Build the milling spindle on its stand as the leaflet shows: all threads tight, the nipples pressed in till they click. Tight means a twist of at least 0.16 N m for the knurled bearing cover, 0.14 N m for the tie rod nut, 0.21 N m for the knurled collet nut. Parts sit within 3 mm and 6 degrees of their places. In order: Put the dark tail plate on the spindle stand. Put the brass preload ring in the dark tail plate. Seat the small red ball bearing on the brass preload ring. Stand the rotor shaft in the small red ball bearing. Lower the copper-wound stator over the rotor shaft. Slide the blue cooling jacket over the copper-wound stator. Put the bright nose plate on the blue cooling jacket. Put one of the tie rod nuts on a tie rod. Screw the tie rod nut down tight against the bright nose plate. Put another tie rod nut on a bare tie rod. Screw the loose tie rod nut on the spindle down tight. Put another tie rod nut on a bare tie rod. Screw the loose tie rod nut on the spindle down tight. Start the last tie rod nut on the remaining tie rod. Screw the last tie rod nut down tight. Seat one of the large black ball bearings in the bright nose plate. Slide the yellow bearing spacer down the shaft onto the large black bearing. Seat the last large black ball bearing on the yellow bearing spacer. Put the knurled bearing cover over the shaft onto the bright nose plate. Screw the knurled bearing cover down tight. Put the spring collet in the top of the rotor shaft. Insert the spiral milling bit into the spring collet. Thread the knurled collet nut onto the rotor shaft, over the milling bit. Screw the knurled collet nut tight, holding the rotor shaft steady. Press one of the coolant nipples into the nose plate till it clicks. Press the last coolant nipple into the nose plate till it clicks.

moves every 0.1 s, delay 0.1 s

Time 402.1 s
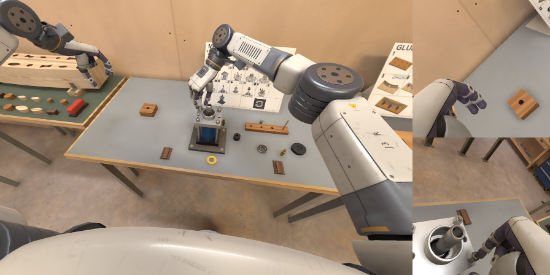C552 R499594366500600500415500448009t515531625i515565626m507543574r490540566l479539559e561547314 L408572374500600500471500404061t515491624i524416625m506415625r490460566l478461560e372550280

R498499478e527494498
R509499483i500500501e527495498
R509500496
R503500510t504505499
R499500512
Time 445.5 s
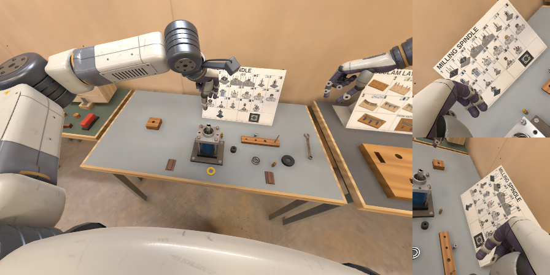C552 R607573350487598488432500573010t515529624i516565625m507544575r490540566l479539560e639534259 L506580352501600498462499407051t515486624i524420626m506421625r490460566l479461560e414545320

Lt500507501i498492501m499512495
Lt500516501i495483501m499525480
Lt500522499i493481499m499530462
Lt500518497i494484496m500522461
Li498491497m501509473
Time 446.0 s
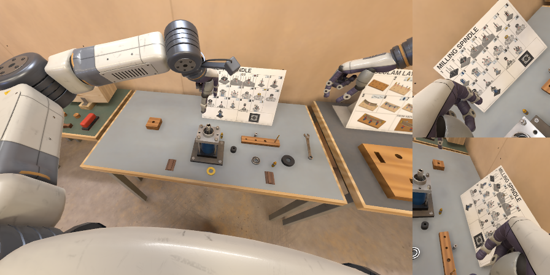C552 R607573350487598488432500573010t515529624i516565625m507544575r490540566l479539560e639534259 L506580352501600498462499407064t515505625i518401626m505452594r490460566l479461560e414545320

Li498495499
Lt500502500m501500495
hold
hold
Lm500500499
Lt500497501i500501501
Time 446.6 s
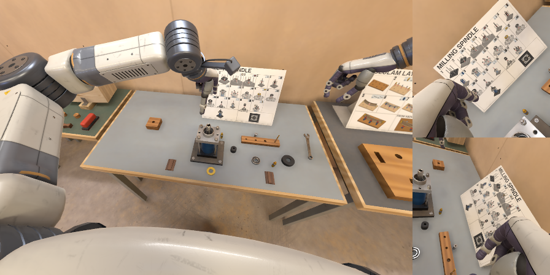C552 R607573350487599488432500573010t515529624i516565625m507544575r490540566l479539560e639534259 L506580352501600498462499407072t515512623i515396624m507456575r490460566l479461560e414545321

L500501497500498499500t500484501i500512501
L499501493500495499500
L499506487499491498500t500488498i500513495
L499514481499488496500t500492492i500512487
L498524477499485496500t501489485i501512483
L497530476499483496500t501489491i500504498
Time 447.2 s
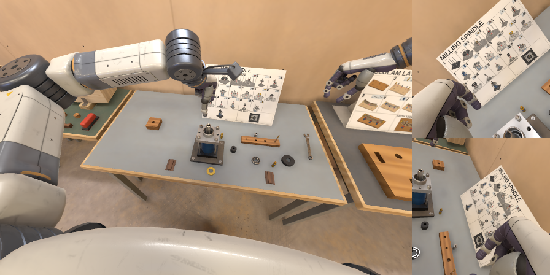C552 R607573350487598488432500573010t515529624i516565625m507544575r490540566l479539560e639534259 L506583347505600498473500404043t515494622i515415620m506456574r490460566l479461560e414547321

L498535476499482495500t500488497i501509499m500500498r500500498l500499498
L499537478500482494500t500499496i500501498m499500500r500500501l500499500e508520503
Re500501499 L500538480500482495500t500495496i501506495m500500499r500500499l500500499
L499538481500481495500t500490495i501509496m500500497r500500497l500500498
L500538482500482495500t499502501i499498500m500500501r500500501l500500501
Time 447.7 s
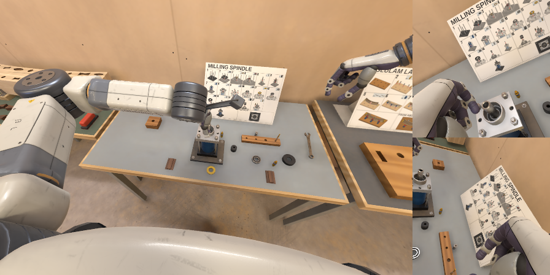C552 R607571350487598488432500573010t515529624i516565625m507544575r490540566l479539560e639533259 L505599336515599501505500400026t516482610i516425610m506456573r490460565l478461559e417554322

L499541482501482495500t500507498i499493498
L500540484502482495500r500500502
L500541485502482495500r500500501
L501541488502482496500
L501541489502482496500e518535493
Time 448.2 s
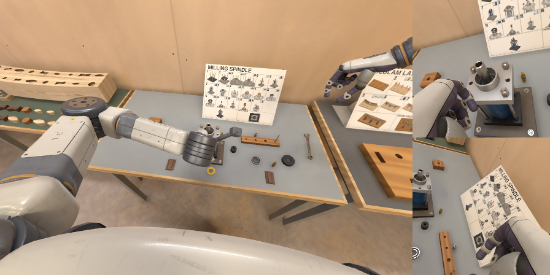C552 R607573350488598488432500573010t515529624i516565625m507544575r490540566l479539560e639534259 L506621327523597509537500407031t516484607i516422608m506456574r490460566l478461560e425573322

L502541490502482496500e517534491
L502542492503482496500e517534489
L503541494503482496500e516532487
L503539497503483496500e515530486
L502532499503487497500e512524487
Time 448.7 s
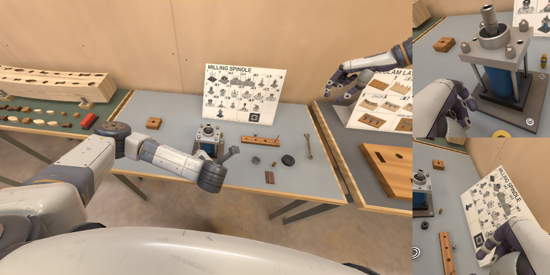C552 R607573350488599488432500573010t515529624i516565625m507544575r490540566l479539560e639534259 L507643323525594522566500425031t516485607i516421608m506456574r490460566l478461560e434591316

L501523500502490498500e509517491
L501512500501494499500
hold
L500501500
hold
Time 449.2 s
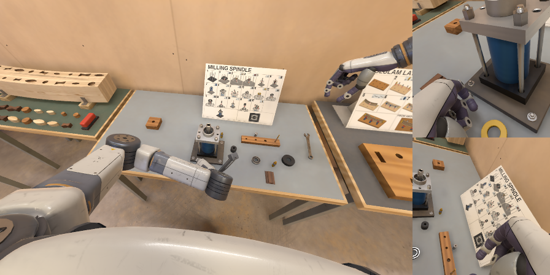C552 R607572350487598488432500573010t515529624i516565625m507544575r490540566l479539560e639534259 L508653323524593528577500436031t516485607i516421608m506456574r490460566l478461560e437599312

hold
L501502501
L502506502
L503512503
L504516505
L504516505
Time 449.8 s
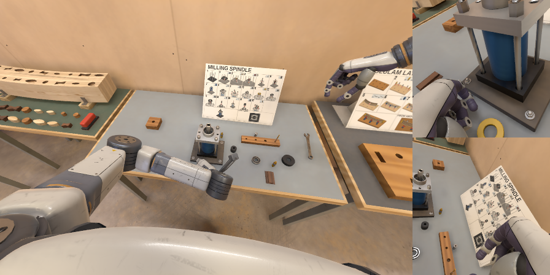C552 R607572350488599488432500573010t515529624i516565625m507544575r490540566l479539560e639534259 L508657324524593528577500436031t516485607i516421608m506456574r490460566l478461560e438600312

L504514504
L503510503
L502506502
L500503501
hold
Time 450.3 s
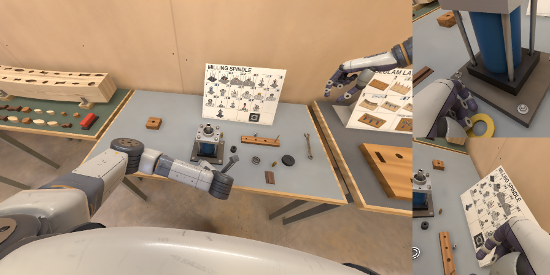C552 R607572350488599488432500573010t515529624i516565625m507544575r490540566l479539560e639534259 L510662326524593528577500436031t516485607i516421608m506456574r490460566l478461560e440602310

hold
L500500500
Lt500499500i500501500
Lt501495499i501505500
hold
Lt501495500i501505500
Lt500497500i500505500
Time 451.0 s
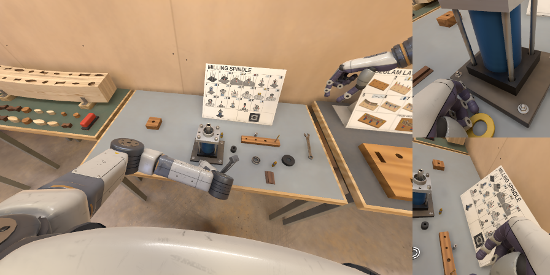C552 R607572350487598488432500573010t515529624i516565625m507544575r490540566l479539560e639534259 L510662326524593528577500436024t517480606i517426608m506456574r490460566l478461560e440602310

Li500505500
Lt499502500i500501500
Lt500499500i501502499m500500499r500500499l501500499
Lt500497499i501503498m500500497r500500497l501500497
Li500504499
Lt500495499i500505499m500500497r500500497l500500497
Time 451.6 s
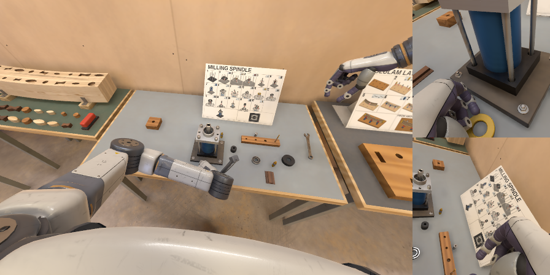C552 R607572350487599488432500573010t515529624i516565625m507544575r490540566l479539560e639534259 L510662326524593528577500436022t517480607i517429607m506456573r490460565l479461559e440602310

Lm500500497r500500497l500500498
Lt500497499i500504499m500500497r500500497l500500498
Li500503499m500500497l500499498
Lr500499499
L500500500
L500499500
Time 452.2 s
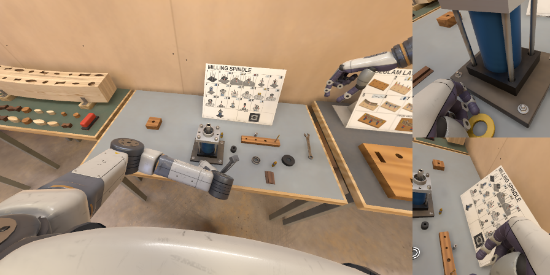C552 R607572350487599488432500573010t515529624i516565625m507544575r490540566l479539560e639534259 L510662326524593528576500436022t517479607i517429608m506456568r490460560l479460554e440602310

L500495500e501495503
L500491500
L500486500
L500482500
L500482501
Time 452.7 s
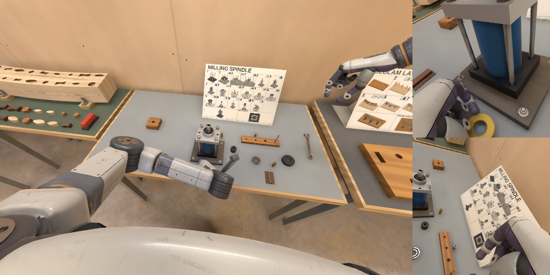C552 R607573350487599488432500573010t515529624i516565625m507544575r490540566l479539560e639534259 L510659326524593528576500436022t517479607i517428608m506456567r490459560l479459554e439601312

L500486501
L500491500
hold
hold
L500499500
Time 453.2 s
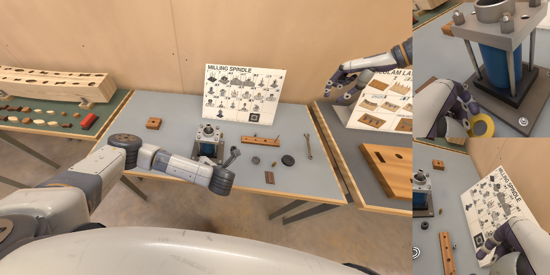C552 R607573350487598488432500573010t515529624i516565625m507544575r490540566l479539560e639534259 L510653326524593528577500436022t517479607i517428608m506456567r490459560l479459554e439599313

L500492500501503500500
L500483501501506500500e495487508
L500470502500510500500e491478513
L499460503500514500500e486472514
L499453504500517500500e482469513
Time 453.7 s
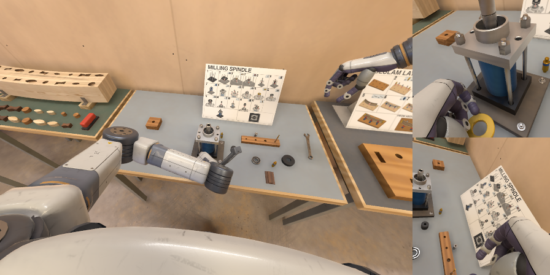C552 R607573350487598488432500573010t515529624i516565625m507544575r490540566l479539560e639534259 L510643326527593526569500428022t517479607i517428608m506456567r490459560l479459554e437594316

L499450506500518500500e480465512
L498448508501518500500e478461511
L498449510501518500500e476462507
L499451513500518500500t500498499e473462504
L499452517500518499500e469462500
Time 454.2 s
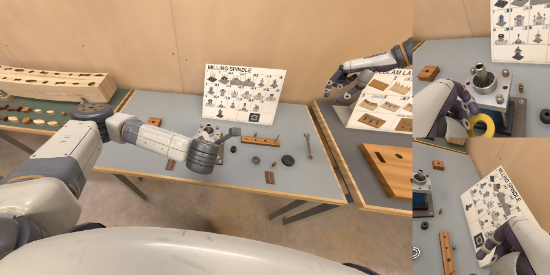C552 R607573350487598488432500573010t515529624i516565625m507544575r490540566l479539560e639534259 L509617330534592517542501409022t517479607i517428608m506456567r490459560l479459554e426576321

L498455523500518499500
L497461528500518499500
L496476533500518499500
L496492536500518499500
L496512533501517499500t500497499i501504499r499499499
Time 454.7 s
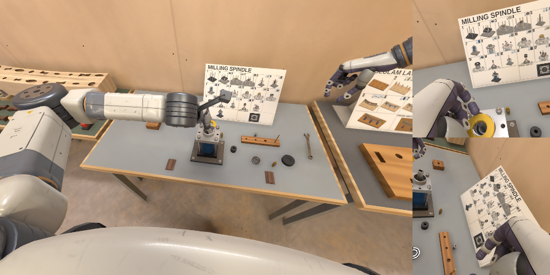C552 R607572350487599488432500573010t515529624i516565625m507544575r490540566l479539560e639534259 L508599343539592505511501401022t517479607i517428608m506456567r490459560l479459554e410560319

L497526525501515499500t500496499i501505499m500500499l500500499e485507490
L498529515500512500500m500500498r500499498e491509493
L499523507500508500500t500495498i501506498m500500497r500499498l500499498e494509495
L499514502r500499498
Lt499496498i500505498m500499498r500499498
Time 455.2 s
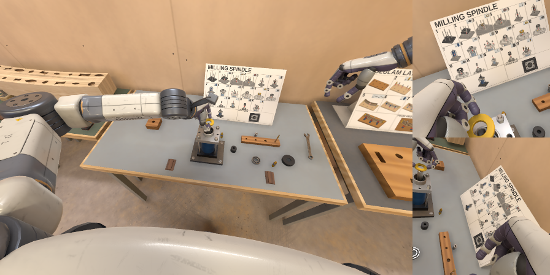C552 R607572350487599488432500573010t515529624i516565625m507544575r490540566l479539560e639534259 L507609352539592497489501401022t517479607i517429608m506456565r490458558l478459552e403563314

Lt499498499i500503499m500499500r499500500
Lm500500502r500501501l501501501
L500501500501500500500t500498499m500501503r500501502l501501502
L500502500502501500500r500501502
L500504499503500500500
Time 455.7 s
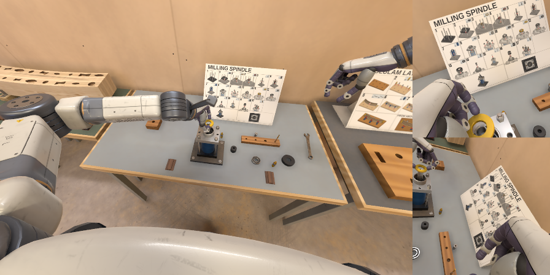C552 R607573350487598488432500573010t515529624i516565625m507544575r490540566l479539560e639534259 L507610352539592498489502401022t517479607i517428608m506456566r490458559l479459553e403564314

L500506499502500500500
L501509500501500500500
L500512501
L500514500
L500515500
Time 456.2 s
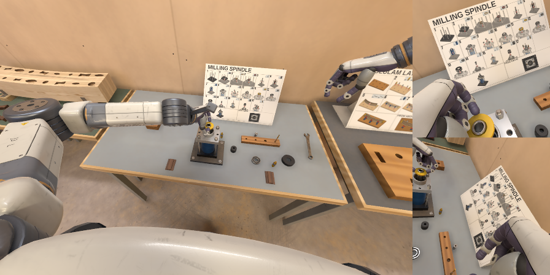C552 R607573350487598488432500573010t515529624i516565625m507544575r490540566l479539560e639534259 L507614352539592500488505401022t517479607i517428608m506456567r490459560l479459554e403566313

L500515500
L500511500
L500507500
hold
hold
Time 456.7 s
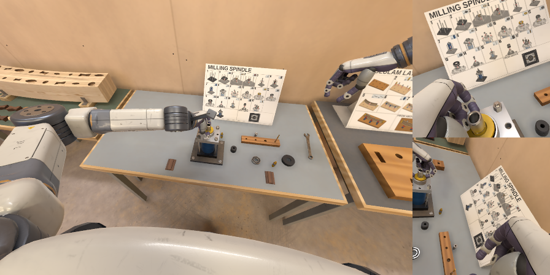C552 R607572350487598488432500573010t515529624i516565625m507544575r490540566l479539560e639534259 L507620352539592500488505401022t517479607i517428608m506456567r490459560l479459554e403570312

hold
Lt500499500i501502500
Lt499500500i500501500
Lt500502500i500498500
Lt499504500i499495499
Lt499506501i499493500m500500502r500500502l500500501
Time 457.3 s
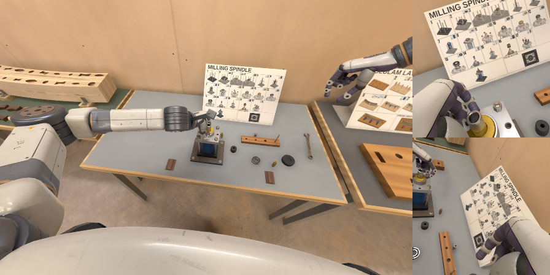C552 R607572350487598488432500573010t515529624i516565625m507544575r490540566l479539560e639534259 L507620352539592500488505401023t517480607i517427608m506456567r490459560l479459554e403570312

Lt498504501i499496500m500500505l500502503
Lt499502501i500498500m500500505r500499503
Lt500501500m500500503r500500502l501501503
Lt501500499m500500503r500500502
Lm500500504r500500502l500500502
Lr500500502
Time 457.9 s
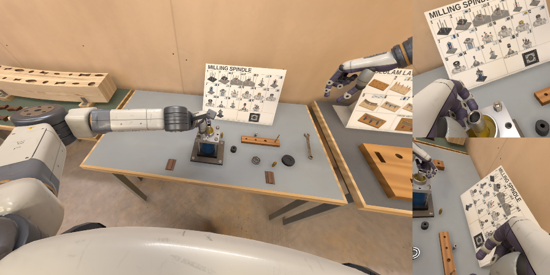C552 R607572350487599488432500573010t515529624i516565625m507544575r490540566l479539560e639534259 L507620352539592500488505401030t516484607i516422608m506457572r490459563l479461558e403570312

Lm500499503l500500501
L501498500r500501501
L501494500
L501487500r500501501e501489503
L500479500m501501499
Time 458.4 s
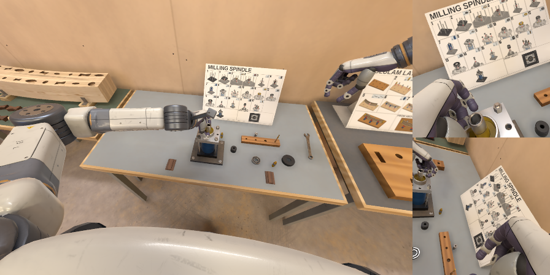C552 R607572350488598488432500573010t515529624i516565625m507544575r490540566l479539560e639534259 L507618352539592500488505401030t516484607i516422608m506456576r490459565l478461559e403570312

L500476500
L500479499
L500486500m500500499
Lm499500499
L500498501
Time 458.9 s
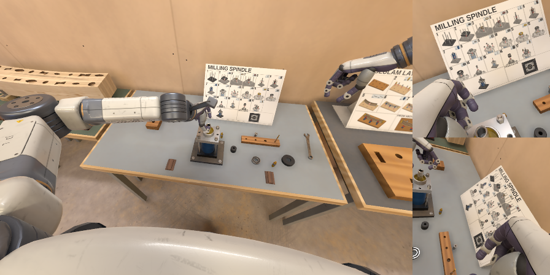C552 R607573350487599488432500573010t515529624i516565625m507544575r490540566l479539560e639534259 L507608352539592500488505401030t516484607i516422608m507457575r490460566l478461559e403564313

L500500500
hold
Rt500498500i500502500
Rt500490502i500512502m499501509
Rt500476502i501523502m498513533
Rt500469500i504531500m498538546
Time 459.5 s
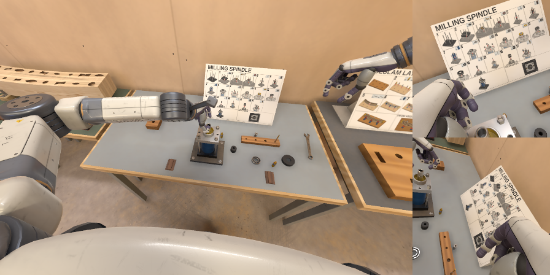C552 R607573350487598488432500573020t515523626i516573627m506544581r490540566l479539560e639534259 L507608352539592500488505401030t516484607i516422608m506457575r490460566l478461559e403564313

Rt500470497i504527497m499557538
Ri506517496m502543516
Ri505507498m502525502
Rm501511499
hold
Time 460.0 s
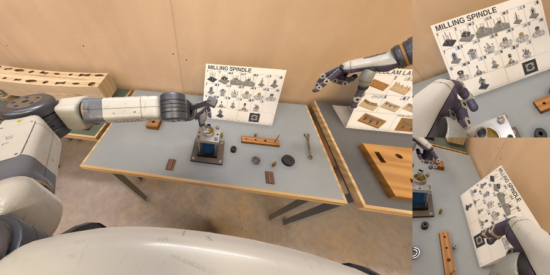C552 R607573350487598488432500573096t515489623i523603625m506602625r490540566l479539560e639534259 L507608352539592500488505401030t516484607i516422608m506457574r490460566l478461559e403564313

Rm500503500
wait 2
R495507499t500516501i500489500m500488500 L494495501
R489515497501499499500 L486491503500501500500
R482527495t500513501i500490500m500489500 L475487506500502500500
R476536494502498498500t500511500i500490500m500488500 L465486508499502500500
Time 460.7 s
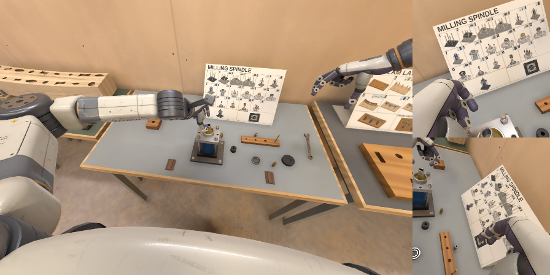C552 R605576349488599488431500573079t515501625i523594626m506597625r490540566l479539560e639535259 L505607353539592500488505401030t516484607i516422608m506457574r490460566l478461559e400562312

R472542493502497498500t500506500i500489500m500488500e502508498 L456487510499502500500e467486473
R471545493502497498500t500505500i500496500m500490500e501507501 L452490512499503500500e466485470
R471546493503497498500t500503500i500496500e500507503 L450493512499503500500
R471547493503497498500t500507500r500500499l500500499 L450494512499503500500
R471547493502497498500t500502500r499500500 L449496512
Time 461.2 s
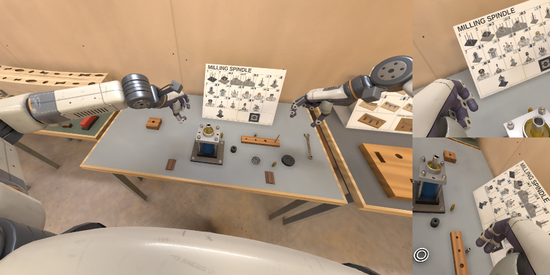C552 R591597346492599492428500569057t515510625i523584626m506582626r490540566l479539560e640539259 L482601358539592497483504401030t516484607i516422608m506457574r490460566l478461559e384556298

R471548493502497498500t501506499i500497499m500496499r500500499 L449496512500502500500
R472548493503497498500t500498500i501500500m501500500r500500501 L450497512499503500500
R473549493503496498500i500501500m500501500e493511518 L449498512499503501500
R474549494503497498500m500502500e490509522 L449499512499503501500
R476548494503497498500e488510524 L450499512500503500500
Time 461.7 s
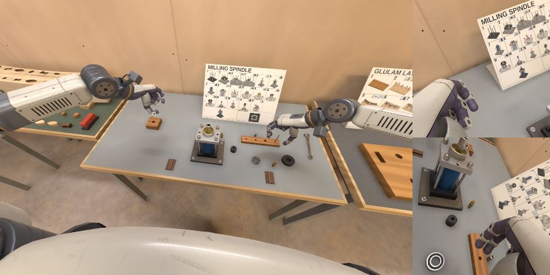C552 R576623342496600495424500565052t515514624i524581625m506581625r490540566l479539559e638545266 L455599364538592494479502402030t516484607i516422608m506457574r490460566l478461559e374554283

R478547494502497498500e490517520 L449499512500503500500
R481543495502497498500e491522516 L449498512499503500500e497500492
R487535496502498499500e492519512 L450499512e496499493
R492523499502499500500 L451499512500502501500e498498496
R497512500 L452499511500503501500
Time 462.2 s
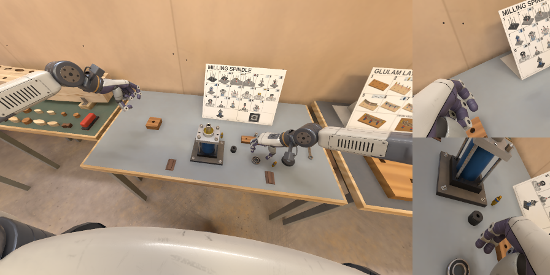C552 R566646339500600499420501561053t515512625i523581625m506581625r490540567l479539559e632553276 L429598370538592491474501403030t516484607i516422608m506457574r490460566l478461559e371553276

L455499510
L466499508499502500500
L477499505
L490499503
L497500501
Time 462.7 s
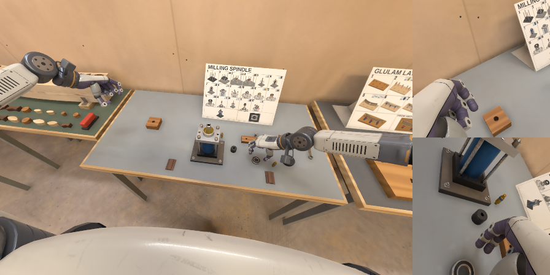C552 R565648339500600500420500561053t515512625i523581625m506581625r490540567l479539559e632555277 L409597374538592488471500404030t516484607i516422608m506457574r490460566l478461559e371553276

hold
hold
R500506499
R500513499
R500519499
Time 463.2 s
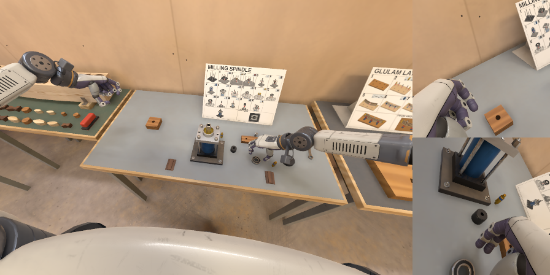C552 R565649339500600500420500561053t515512625i523581625m506581625r490540567l479539559e631555277 L408598374537592488471500404030t516484607i516422608m506457574r490460566l478461559e371553276

R501520500
R501516500
R500509500
hold
R500501500
